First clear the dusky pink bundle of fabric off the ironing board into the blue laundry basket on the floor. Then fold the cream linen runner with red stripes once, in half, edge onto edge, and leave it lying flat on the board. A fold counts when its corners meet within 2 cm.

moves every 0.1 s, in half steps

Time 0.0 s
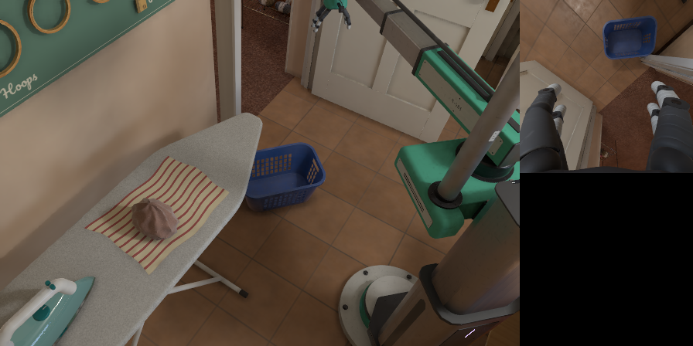C552 R587764660501600500402501482126t518426647i518574647m482574647r482426647e599703639

hold
R500494500
R500482500e500482500
R500466500e500468500
R500452500e500458500
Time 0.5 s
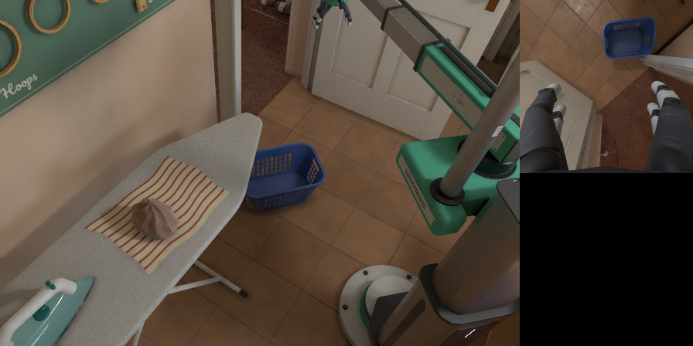C552 R587759660501600500402501482126t518426647i518574647m482574647r482426647e599699639

R500444500e500456500
R500444500e500456500
R500444500e500458500
R500444500e500458500
R500452500e500458500
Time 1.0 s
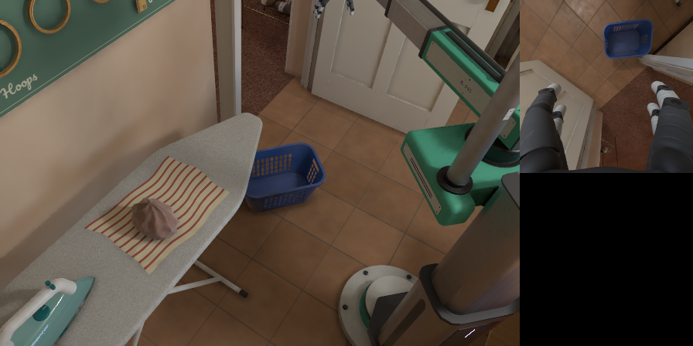C552 R587747660501600500402501482126t518426647i518574647m482574647r482426647e599687639

R500466500e500466500
hold
hold
hold
hold
hold
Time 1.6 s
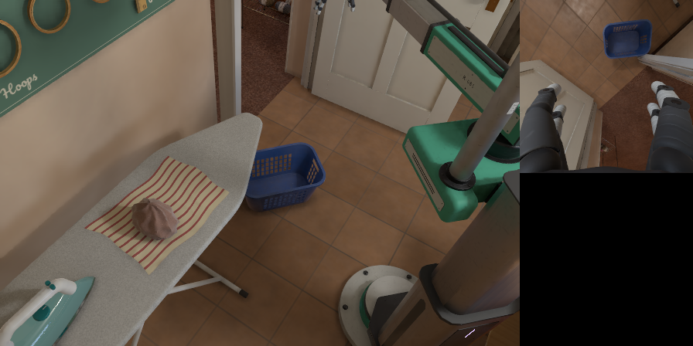C552 R587744660501600500402501482126t518426647i518574647m482574647r482426647e599682639

R467500482500492500500
R433500463500482500500
R423500453500480500500
R427500452500480500500
R427500452500480500500
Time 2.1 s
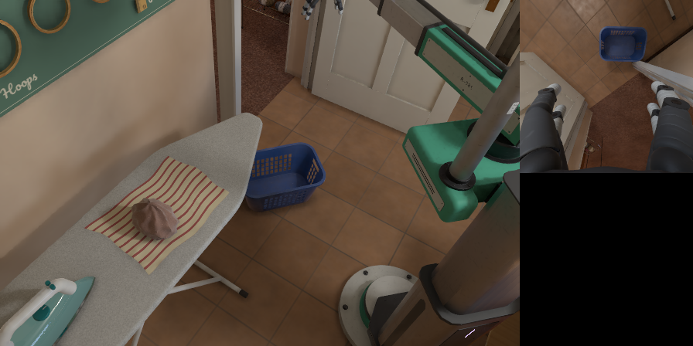C552 R572744650501600500405501468126t518426647i518574647m482574647r482426647e585682630

R426500450500480500500
R428500449500480500500
R429500448500480500500
R428500446498480501500
R431500444498482501500
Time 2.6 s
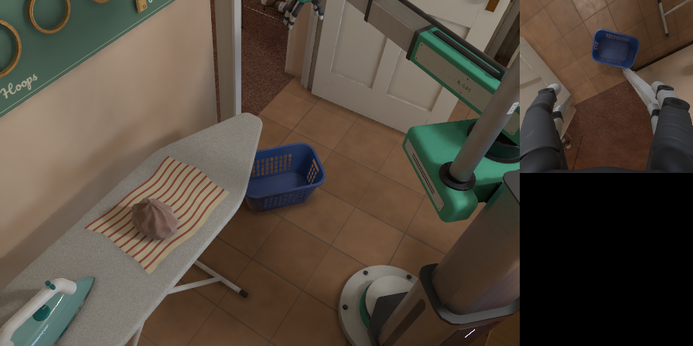C552 R552744635501600500413501450126t518426647i518574647m482574647r482426647e567682617

R436500443500482500500
R436500443500480500500
R437500445500480500500
R440502442498480501500
R442500438498480501500
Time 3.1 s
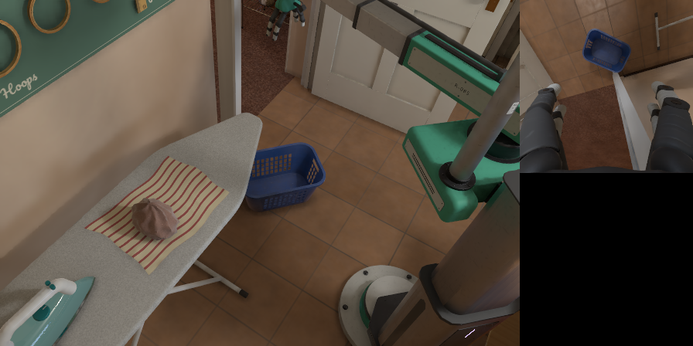C552 R535744618501600500424501435126t518426647i518574647m482574647r482426647e551683602

R445500436500480500500
R444500434500480500500
R442500436498480501500
R444500434498482501500
R448500434501482502500
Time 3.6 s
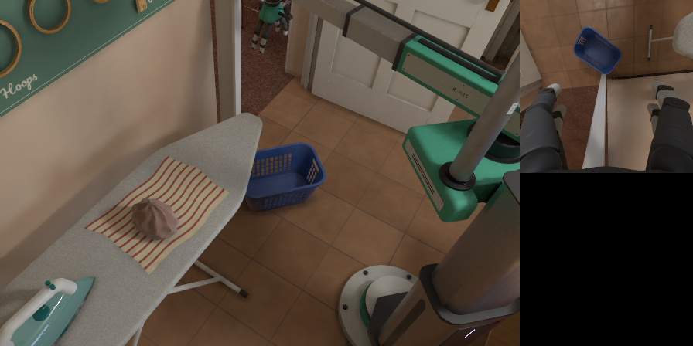C552 R520744600501600500438501422126t518426647i518574647m482574647r482426647e538683586

R449500431501480502500
R452500428500480500500
R455500429500480500500
R455500429498480501500
R458500429498480501500
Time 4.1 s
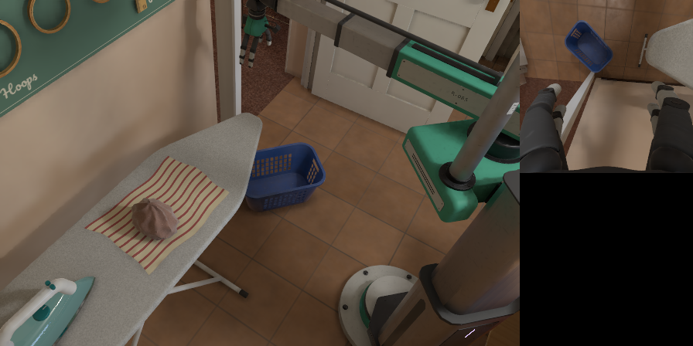C552 R507744580501600501454501411126t518426647i518574647m482574647r482426647e527683568

R461500430500480500500
R462500429500480500500
R462500429500480500500
R464500427500480500500
R465500429497482500500
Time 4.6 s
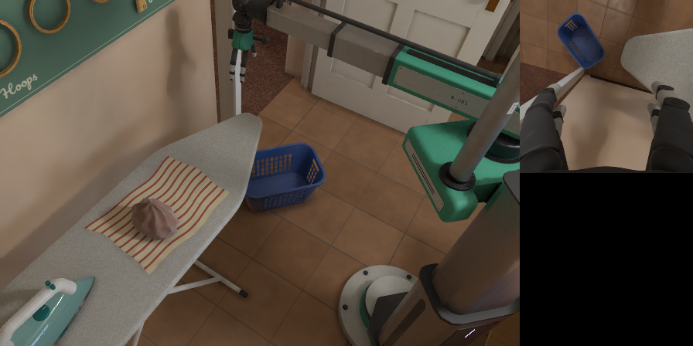C552 R497744560501600502472502404126t518426647i518574647m482574647r482426647e518683550

R467500428497482500500
R467500425500480500500
R470500423500480500500
R472500421500480500500
R473500423498480501500
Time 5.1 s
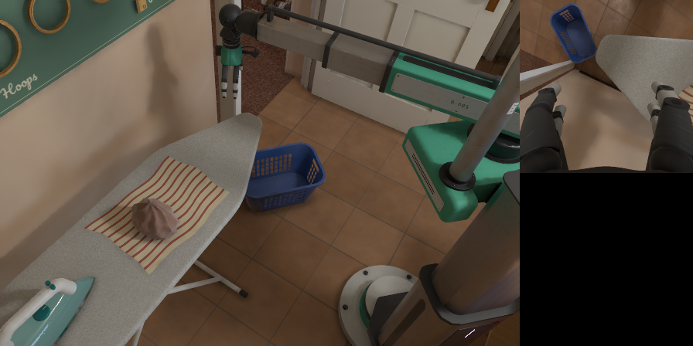C552 R490744541501600501489501401126t518426647i518574647m482574647r482426647e510683531

R476500423498480501500
R479500424500480500500
R480500423500480500500
R481500424500482500500
R483500426500482500500
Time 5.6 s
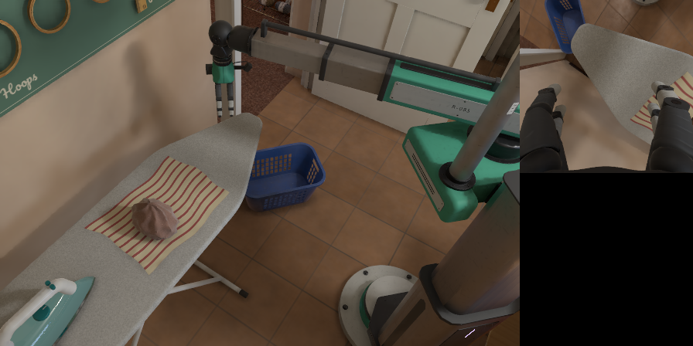C552 R484744518501600502510501400126t518426647i518574647m482574647r482426647e505683512

R485500422498480501500
R489500421498480501500
R490500423500480500500
R489500421500480500500
R490500423500480500500
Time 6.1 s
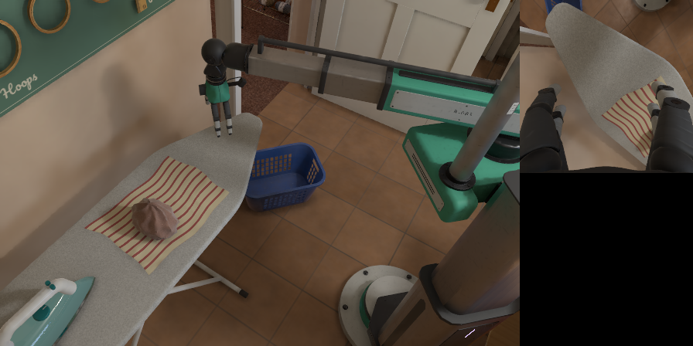C552 R482744499500600502527502404126t518426647i518574647m482574647r482426647e503683492

R493500426500480500500
R496500424497482500500
R496500421497480500500
R499500424500480500500
R500500426500480500500
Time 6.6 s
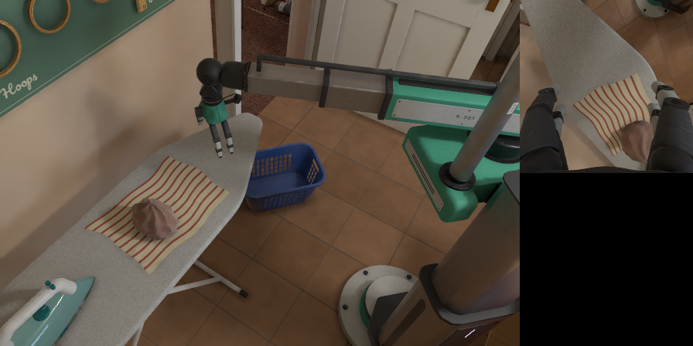C552 R480744477500600501545501411126t518426647i518574647m482574647r482426647e502683474

R501500424500480500500
R503500430500482500500
R502500456498490501500
hold
hold
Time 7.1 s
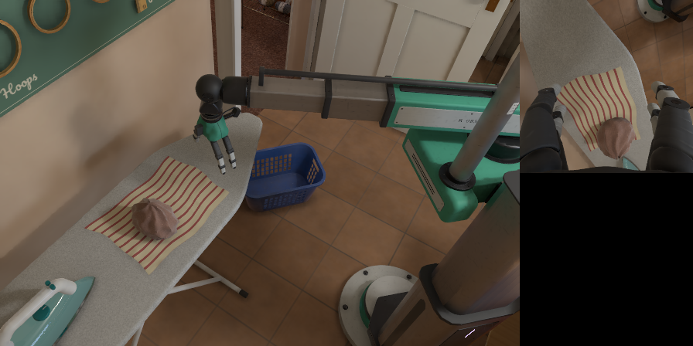C552 R481744462499600501557501418126t518426647i518574647m482574647r482426647e503683461

hold
hold
Rt500495498i500505498m500505498r500495498
Rt500486492i500515493m500515493r500485493
Rt500478485i500523486m500523486r500477486
Rt500478483i500523484m500523484r500477484
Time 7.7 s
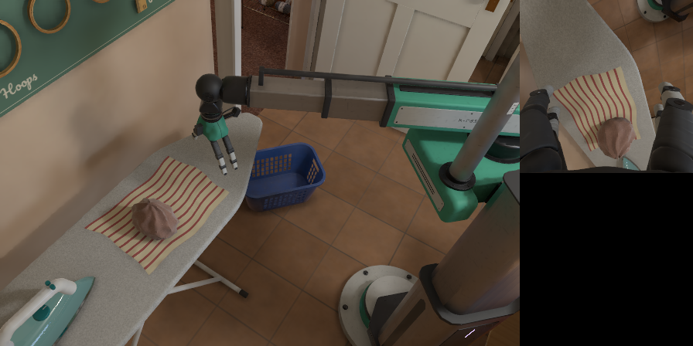C552 R481744462499600501557501418126t518413640i518586641m482586641r482414641e503683462

Ri500516487m500516487r500484487
hold
Ri500504497m500504497r500496497
hold
R498500497
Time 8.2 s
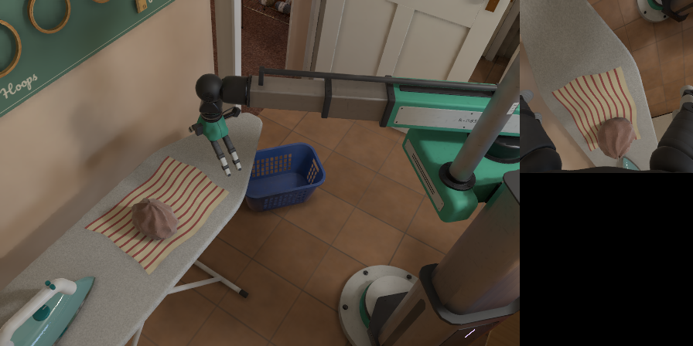C552 R481744462499600501557501418126t518399628i518602629m482602629r482398629e503683462

R484500485
R466500471
R454500457
R448500449
R442500446
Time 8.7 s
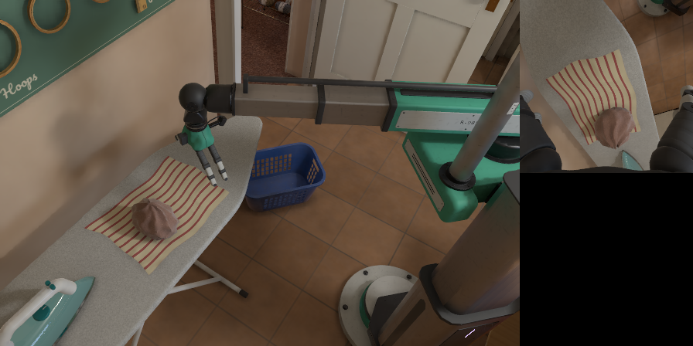C552 R470744452499600501557501418126t518399628i518603628m482603628r482397628e493683454

R437500442
R433500440
R432500438
R434500442
R438500444
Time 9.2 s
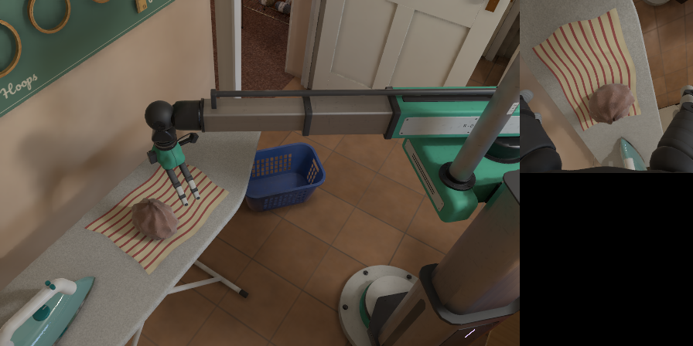C552 R452744435500600501557501418126t518399628i518603628m482603628r482397628e475683439

R442500446
R448500449
R454500457
R461500467
R479500481
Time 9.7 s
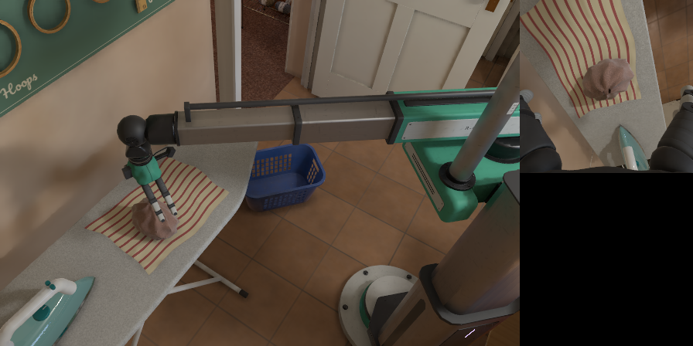C552 R439744423500600501557501418126t518399628i518603628m482603628r482397628e461683428

hold
R500500500
hold
hold
R500506500e500508500
R500520500e500520500
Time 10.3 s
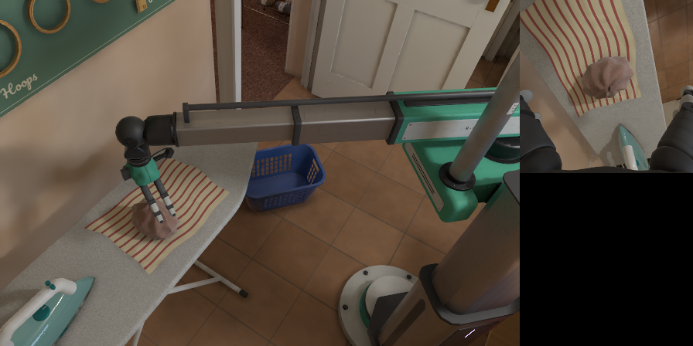C552 R439744423499600501557501418126t518399628i518603628m482603628r482397628e460683427

R500536500e500534500
R500548500e500542500
R500556500e497544500
R500558500e497544500
R500556500e497542500
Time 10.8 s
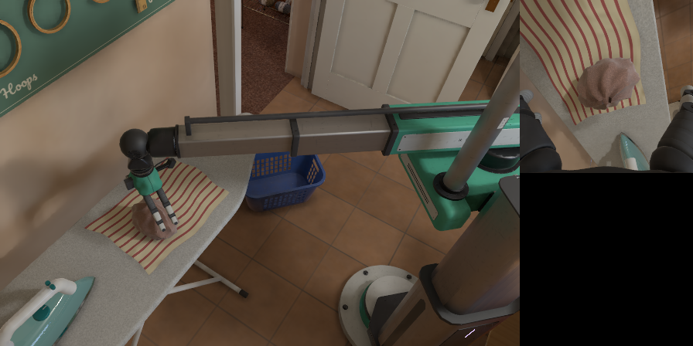C552 R439756423499600501557501418126t518399628i518603628m482603628r482397628e460694427

R500556500e499542498
R500556500e499542498
R500554500e497542500
R500554500e498542501
R500556500e498542501
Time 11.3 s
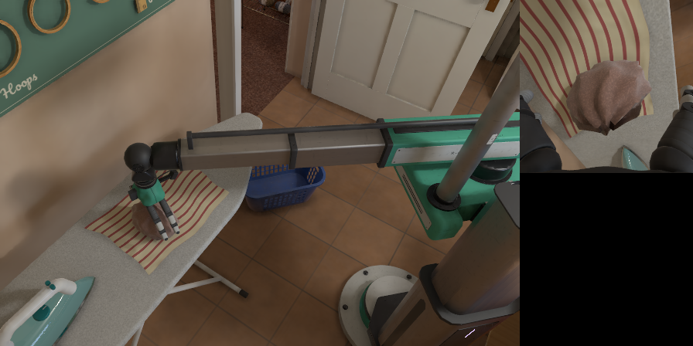C552 R439768423499600501557501418126t518399628i518603628m482603628r482397628e460707427

R500552500e497542500
R500542500e499542498
R500524500
R500506500
hold
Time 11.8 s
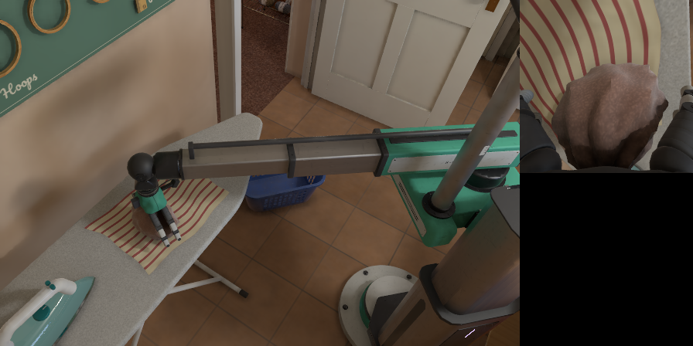C552 R439776423499600501557501418126t518399628i518603629m482603628r482397628e460715427

hold
hold
Rt500504503i500495503m500495503r500505503
Rt500505504i500494504m500494504r500506504
hold
Rt500506505i500495503m500495503r500505503
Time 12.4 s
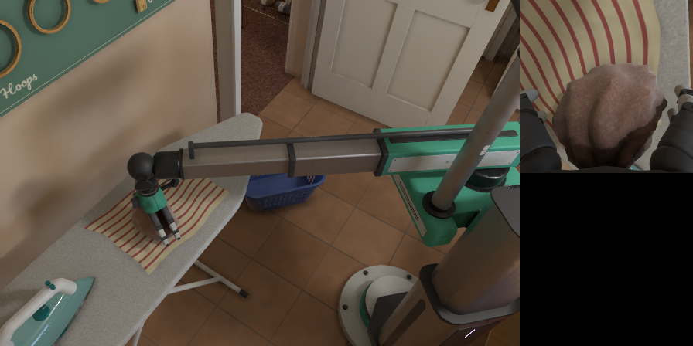C552 R439776423499600501557501418126t518404631i518597632m482597632r482403632e460715427

Rt500506505i500495503m500495503r500505503
Rt500506504i500495502m500495502r500505502
Rt500505504i500496502m500496502r500504502
Rt500504504i500496503m500496503r500504503
Rt500503503i500495504m500495504r500505504
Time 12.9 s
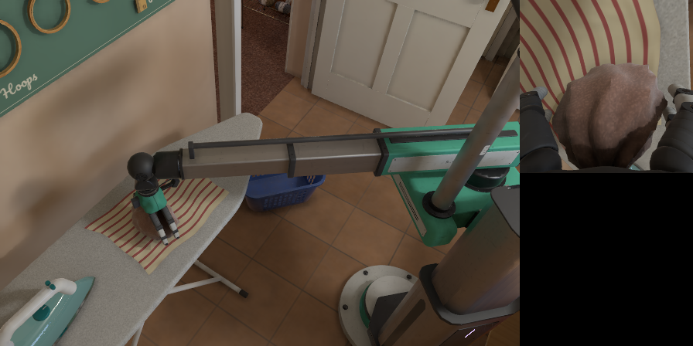C552 R439776423499600501557501418126t518411637i518591635m482591635r482409635e460715427

Rt500505504
Rt500507504i500494504m500494504r500506504
Ri500495504m500495504r500505504
Rt500505503i500495504m500495504r500505504
Ri500495503m500495503r500505503
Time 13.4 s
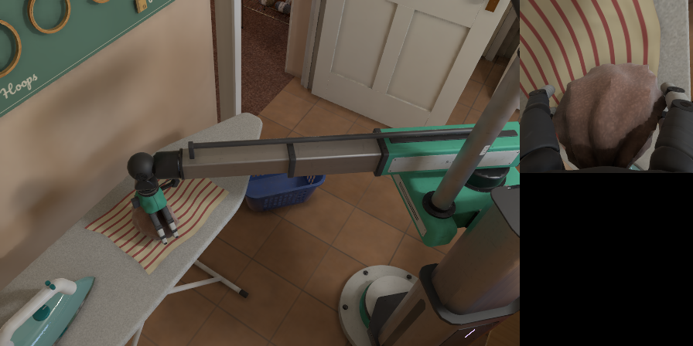C552 R439776423499600501557501418126t518420643i518583642m482583642r482417642e460715427

Rt500502502i500493504m500493504r500507504
Rt500503502i500493504m500493504r500507504
Rt500503502
Rt500504502i500494503m500494503r500500499
Rt500503501i500494501m500494501r500499499
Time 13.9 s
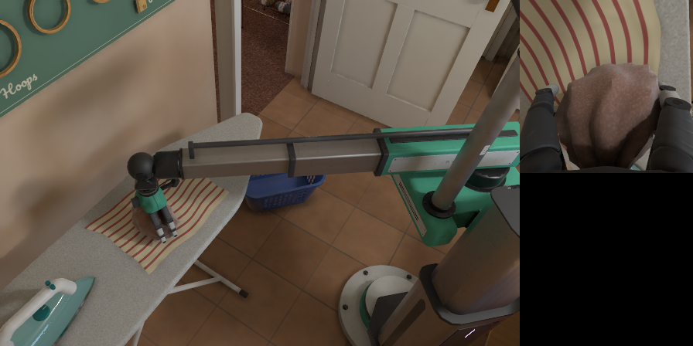C552 R439776423499600501557501418126t518424646i518576646m482575646r482421644e460715427

Rt500504501i500498501m500494501
Rt500503500m500495500
Rt500503500i500501500m500496500
Rt500503500m500501500
Rt500505500m500501500
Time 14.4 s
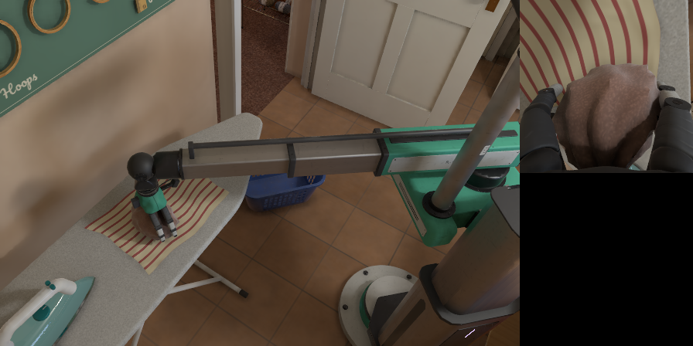C552 R439776423499600501557501418126t518429647i518575646m482570646r482420643e460715427

hold
Rt500503500
Rt500503500
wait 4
Rt500501500
Rt500498501i500496502m500496502r500504502
Rt500504502i500487504m500486503r500513505
Rt500512503i500476506m500476505r500523507
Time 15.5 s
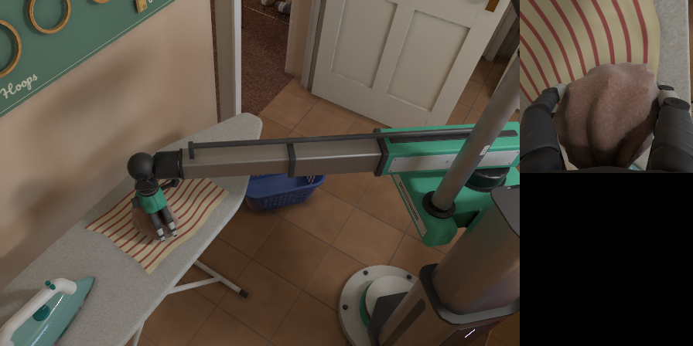C552 R439776423499600501557501418121t518436648i518573647m482567648r482422644e460715427

Rt500517503i500470507m500470504r500529508
Rt500515502i500471506
Rr500528507
Rm500477502
Rt500513501i500476504m500479502
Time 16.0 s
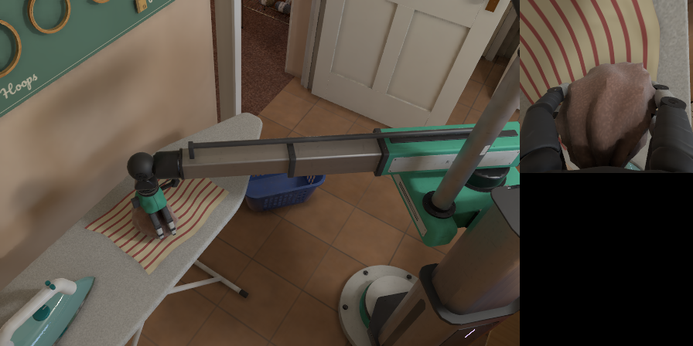C552 R439776423499600501557501418109t519442649i518566649m482558650r482427646e460715427

Rm500481502
Rm500483502
hold
hold
R500494500e500492500
R500478500e500478500
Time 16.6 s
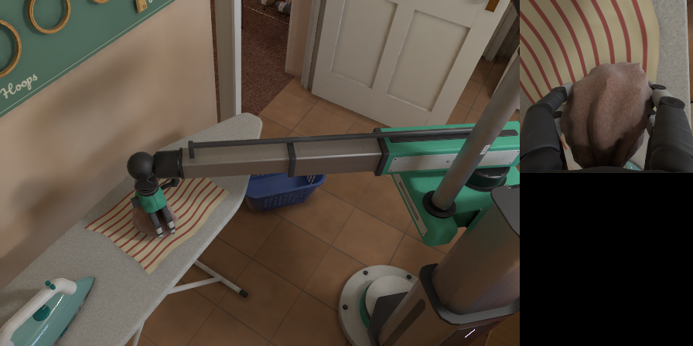C552 R439775423499600501557501418101t519445649i518562650m482554650r482432648e460714427

R500462500e499464498
R500448500r500519504e497456500
R500444500t500508501e497456500
R500442500e499458498
R500444500r500516503e499458498
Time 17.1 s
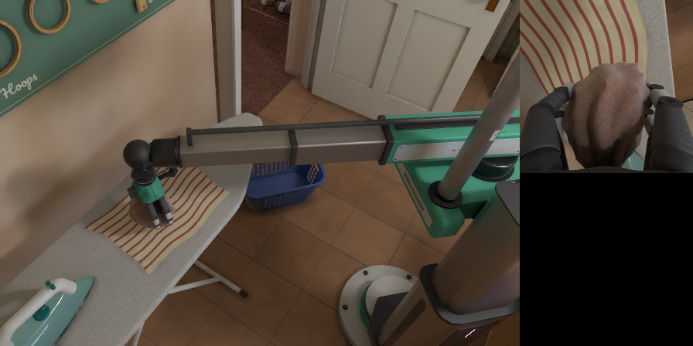C552 R439763423499600501557501418096t519448650i518559651m482552651r482435649e460703427

R500444500e499458498
R500444500e499458498
R500448500e499458498
R500460500e499460498
R500478500
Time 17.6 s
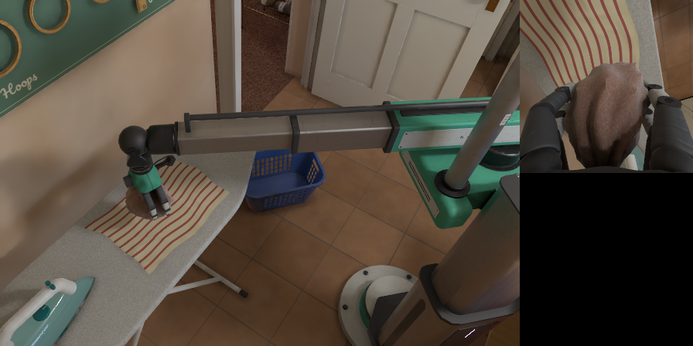C552 R439752423499600501557501418093t519449650i518557651m482550651r482436649e460691427

hold
R500502500
Ri500488501
hold
Rr500512502
R500500517500504500500i500490501
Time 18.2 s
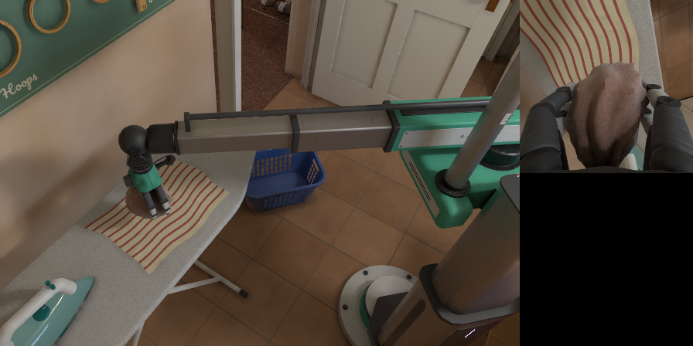C552 R439751423499600501557501418090t519450650i518555651m482548651r482438649e460690427

R501500539500508500500
R502500550500510500500
R505500554500512500500t500513498i500481498m500484496r500521502
R504500556500514500500t500514497
R504500559500514500500
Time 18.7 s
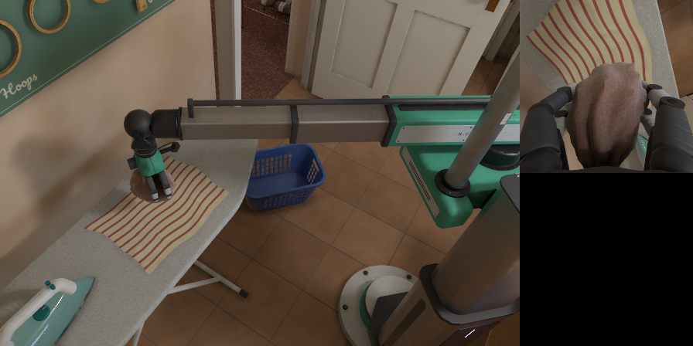C552 R439751437500600501547501412085t519453649i518554649m482545649r482440649e461690439

R505500561500514500500i500481499
R510500560502514499500t499510499r500520501
R510500564502514499500
R507500567500514500500
R507500570500516500500i501481500
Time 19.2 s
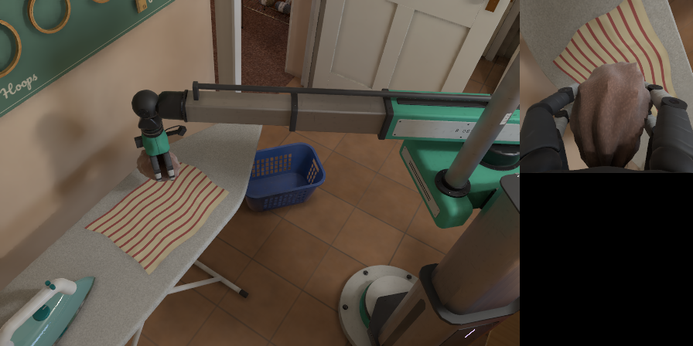C552 R441751455500600501534501406081t518456648i518552649m482543648r482441649e463690455

R509500570500518500500t500507500m501489500
R513500572500518500500
R516500573500516500500
R516500575501516502500m500491499
R516500575501518502500
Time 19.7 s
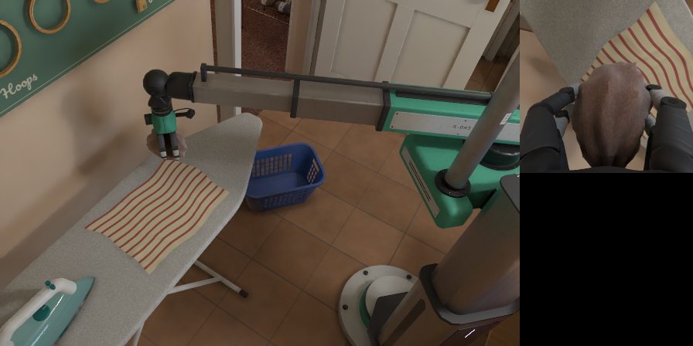C552 R444751475500600501518501402078t518457648i518550649m482541648r482442649e467690473

R519500576502520499500
R523500575502520499500i500484500m500493500
R524500577500518500500
R528500579500518500500
R530500577500520500500
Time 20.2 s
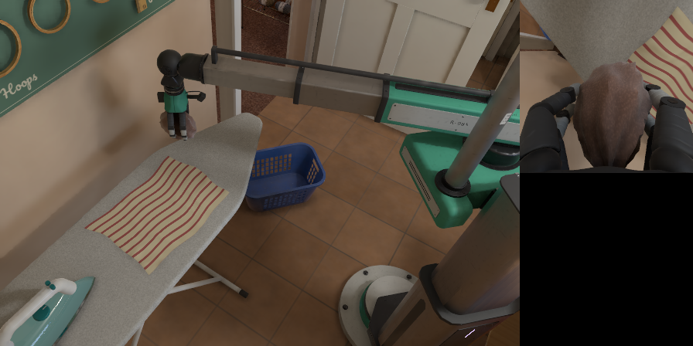C552 R451751496500600501499501400076t518458648i518549649m482540648r482444649e472690492

R531500576500520500500m500493500
R531500576500520500500
R534500577502520499500
R537500577502520499500i500486500
R540500578500520500500
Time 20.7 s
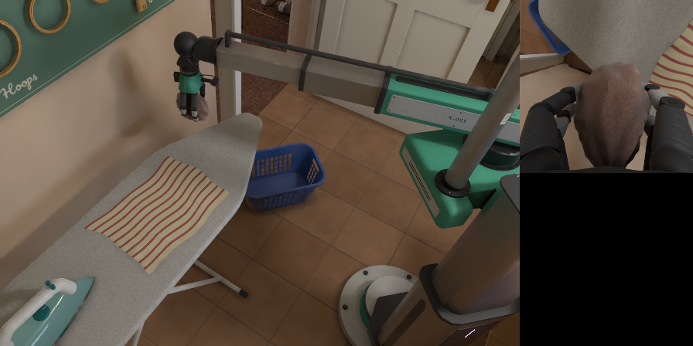C552 R459751518501600501480501402075t518458648i518548649m482540649r482444649e481690511

R540500578500520500500
R540500578501520502500
R540500575501520502500
R542500574500522500500
R546500573502522499500
